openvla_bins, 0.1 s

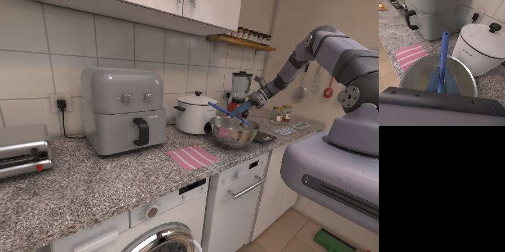R 219 -57 954, -80 54 26, 11 -30 95, 18. Camera 389, 7 -95 -31

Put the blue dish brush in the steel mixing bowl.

127 139 132 128 128 128 1
